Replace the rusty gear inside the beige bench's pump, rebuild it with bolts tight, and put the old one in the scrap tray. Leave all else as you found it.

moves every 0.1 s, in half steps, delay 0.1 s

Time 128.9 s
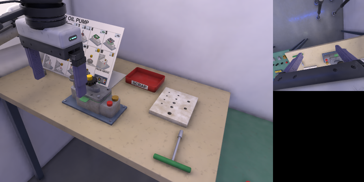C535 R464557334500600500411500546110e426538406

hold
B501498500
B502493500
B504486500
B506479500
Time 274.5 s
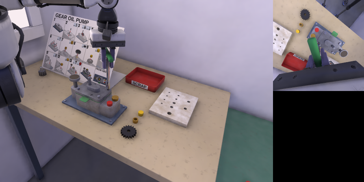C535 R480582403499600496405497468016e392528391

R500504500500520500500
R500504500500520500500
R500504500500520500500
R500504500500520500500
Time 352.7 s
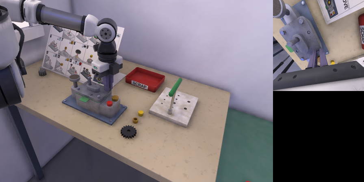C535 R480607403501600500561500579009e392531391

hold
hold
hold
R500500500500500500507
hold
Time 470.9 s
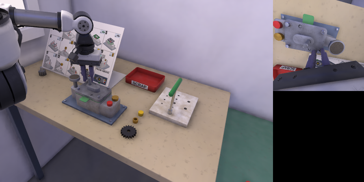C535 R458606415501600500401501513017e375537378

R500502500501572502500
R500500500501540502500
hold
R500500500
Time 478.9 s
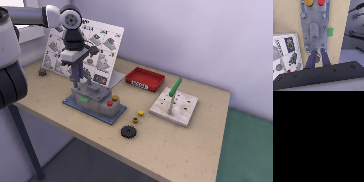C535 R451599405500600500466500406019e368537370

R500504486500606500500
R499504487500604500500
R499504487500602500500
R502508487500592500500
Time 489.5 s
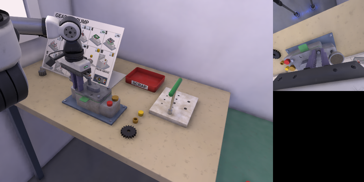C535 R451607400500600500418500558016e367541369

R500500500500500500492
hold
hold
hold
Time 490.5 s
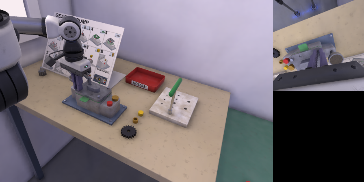C535 R451607401500600500413500550009e367540369

R499496503500402500500
R501496502500390500500e501500502
R501496502500386500500
R501496502500386500500
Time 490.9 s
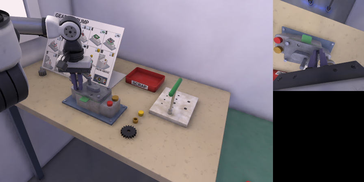C535 R451607401500600500400500494009e367541369

R501496502500386500500
R501498502500388500500e500502500
R503498501500388500500
R503498501501388502500
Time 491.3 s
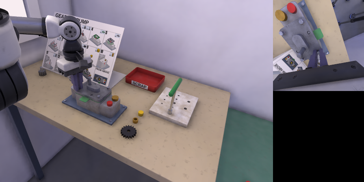C535 R451607401500600499442499418009e367541369

R503498501501386502500
R503498501502386499500e499504498
R503498501502388499500
R503498501502388499500
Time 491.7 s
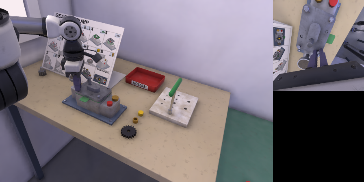C535 R451606401500600500518500402009e367540369

R501498502500388500500
R501498502502388499500
R503498501502388499500e500506500
R503498501502386499500
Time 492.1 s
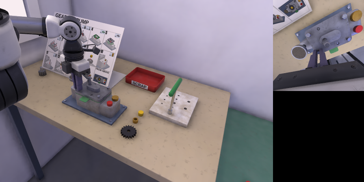C535 R451606401500600500583500444009e367540369

R503498501500386500500
R503500501500388500500
R503500501502388499500
R504500502502388499500
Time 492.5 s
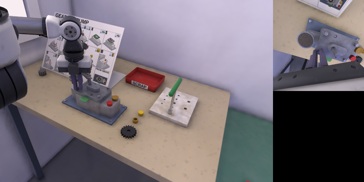C535 R451606400500600500598500519009e367541369

R504500502502388499500
R502498503500388500500
R502498503500388500500e501506502
R501498502502400499500
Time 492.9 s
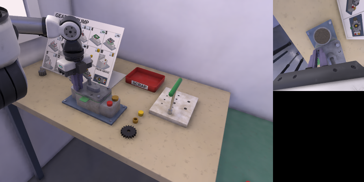C535 R451606400499600500555501583009e367540369

R501498502502420499500
R501498502502452499500
R501498502500480500500
hold
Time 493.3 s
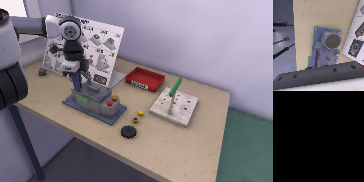C535 R451606400500600500510500599009e367541369

hold
R500500500500500500500
hold
hold
hold
R500500500500500500508
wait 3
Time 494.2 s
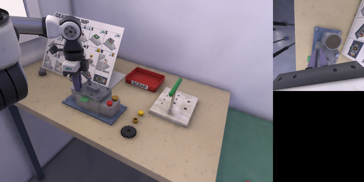C535 R451606400500600500509500600013e367541369

hold
R501502502
R501502502502508499500
R501502502502530499500
R500500500500556500500
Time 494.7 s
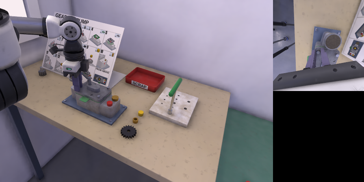C535 R451607401500600500511500599017e367541369

R500500500500584500500
R500500500500602500500
R500500500500612500500
R500500500500612500500e500504500
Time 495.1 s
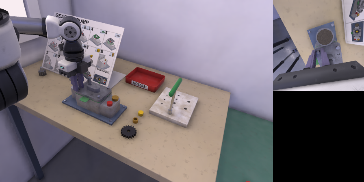C535 R451607401500600500560500580017e367540369

R500500500500612500500
R500498500500612500500
R500498500500614500500
R501500502500614500500e501504502
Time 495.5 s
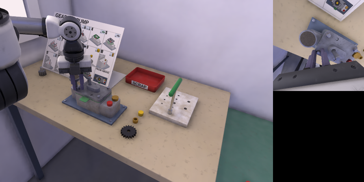C535 R451607401500600500599500514017e367540369

R501502502500612500500
R500502500500612500500
R499500498500612500500
R501500497500612500500e499504498
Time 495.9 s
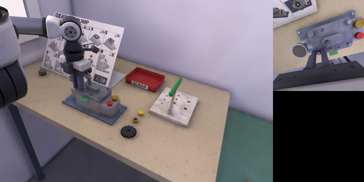C535 R451607401500600500579500439017e367540369

R502500499500612500500
R500500500500614500500
R500498500500614500500
R500500500498612501500
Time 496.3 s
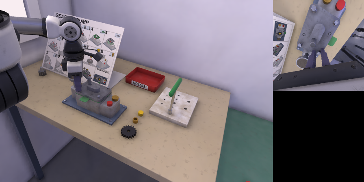C535 R451607401500600500512500401017e367541369

R500500500498612501500
R499500503500612500500
R498500501500612500500e500508500
R498500501500612500500
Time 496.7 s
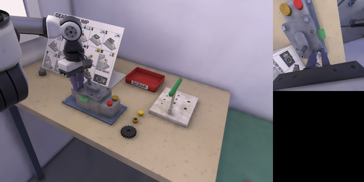C535 R451607401500600500438500422017e367540369

R500500500500614500500
R500500500500614500500
R500500500500612500500
R500500500500608500500
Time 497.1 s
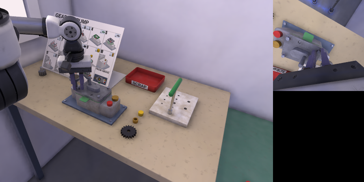C535 R451607401500600500401500490017e367541369

R500500500500594500500e500504500
R500500500500572500500
R500500500500540500500
hold
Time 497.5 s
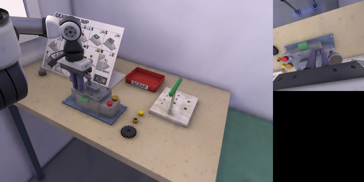C535 R451607401500600500415500553017e367541369

hold
R500500500500500500491
hold
hold
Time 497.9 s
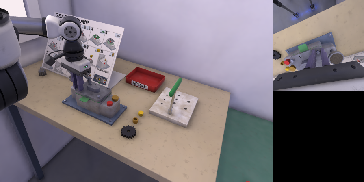C535 R451607401500600500419500558017e367541369

hold
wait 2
R500498500
R500498500500482500500
R500498500500456500500
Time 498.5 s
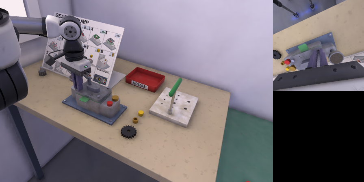C535 R451606401500600500418500558009e367541369

R500498500500428500500
R500498500500406500500
R500498500500392500500e500502500
R502498499500388500500
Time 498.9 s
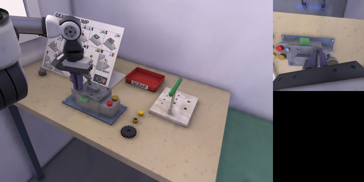C535 R451606401500600500400500507009e367540369

R502498499500388500500
R502498499500388500500
R502498499500388500500
R502498499500388500500e501504502
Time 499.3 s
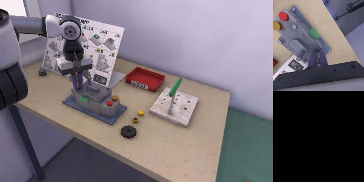C535 R451606401499600500425499434009e367540369

R503498498499388498500
R503498498501386497500
R504498500502386499500
R503498501500388500500
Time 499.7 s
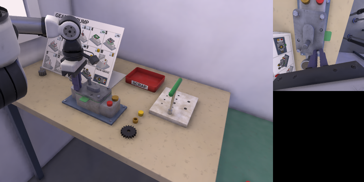C535 R451606401500600500495500400009e367540369

R503498501500388500500
R503498501502388499500
R503498501502388499500
R504498502502388499500e500504500
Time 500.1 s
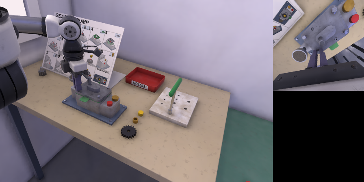C535 R451606400500600500567500426009e367539369

R502498503502386499500
R502498503502386499500
R502498503502388499500
R502498503502388499500
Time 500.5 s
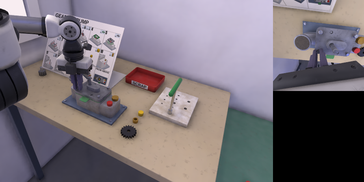C535 R451606400500600500600500496009e367539369

R500498504502388499500
R500496504500386500500e500502500
R500496504500386500500
R500498504501388502500
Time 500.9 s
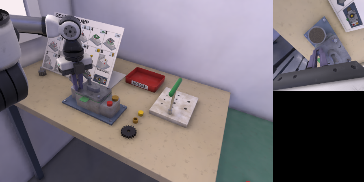C535 R451606400500600499573500569009e367539369

R500498504503400501500
R500498504503416501500
R499498503502444499500
R499498503500474500500
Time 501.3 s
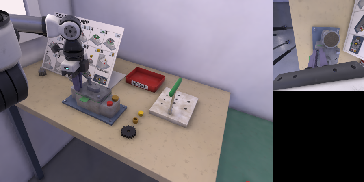C535 R451606400500600500516500599009e367538369

hold
hold
R500500500500500500500
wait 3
R500500500500500500507
hold
hold
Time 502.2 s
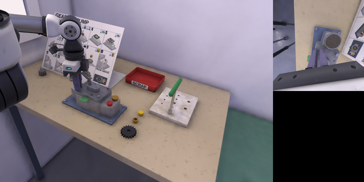C535 R451606400500600500509500600009e367538369

hold
hold
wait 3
R499502503501504502500
R499502503503526501500
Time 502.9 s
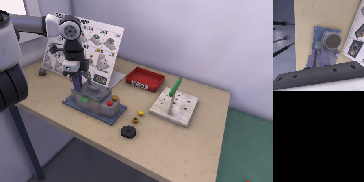C535 R451606400500600500509500600016e367538369

R498502501502552499500
R499500498500580500500
R502500499500598500500
R502500499500610500500
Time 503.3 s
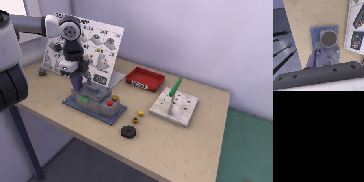C535 R451606401500600501541499591016e367538369

R500500500500612500500e500508500
R500500500500612500500
R500500500500612500500
R500500500500614500500
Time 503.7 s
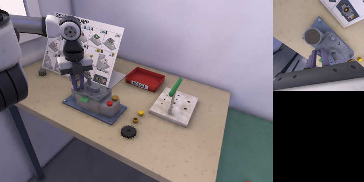C535 R451606401500600500593499537016e367539369

R501500502500614500500
R501500502500612500500e501508502
R500500500500612500500
R499500498500612500500
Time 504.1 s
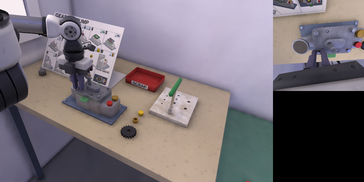C535 R451606401500600500591500459016e367539369

R499500498500612500500
R500500500500612500500
R500500500500614500500
R500500500500614500500
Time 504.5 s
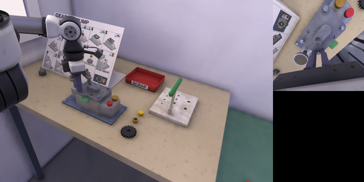C535 R451606401500600500535500406016e367539369

R500500500500612500500e501508502
R500500500500612500500
R500500500500612500500
R500500500500612500500
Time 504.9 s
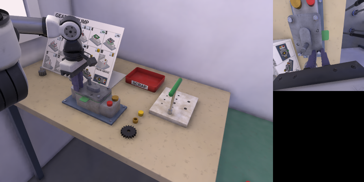C535 R451606401500600500458500409016e367540369

R500500500500612500500
R500500500500614500500e500506500
R500500500500614500500
R500498500500612500500
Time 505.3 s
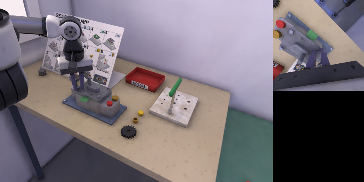C535 R451606401500600500410500457016e367540369

R498498501500610500500
R498500501500596500500
R501500502500578500500
R501500502500546500500
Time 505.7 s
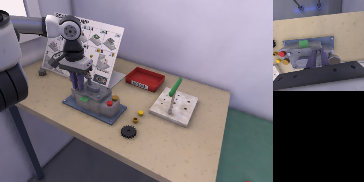C535 R451606401500600500408500540016e367540369

R500500500500518500500
hold
hold
R500500500500500500492
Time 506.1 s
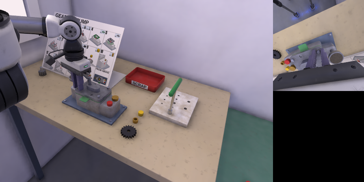C535 R451606401500600500418500558016e367540369

hold
hold
hold
hold
hold
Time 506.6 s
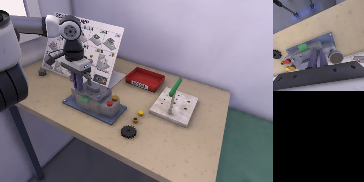C535 R451606401500600500419500558009e367540369

hold
R500498500500500500497
R500498500500496500500
R500496500500476500500
R500496500500450500500e500504500
R499496498500420500500
R499496498500400500500
